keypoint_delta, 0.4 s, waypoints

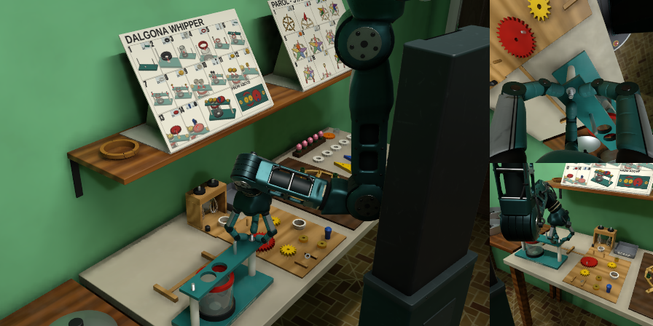R 19 769 1086, 0 100 0, -18 0 -98, 25, tips 0 -21 136, 18 10 136, -18 10 136. Base. Camera 1698, 0 45 89, 100 0 0

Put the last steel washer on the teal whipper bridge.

R500475499501500506499500498i500500500m501500499 B500500500
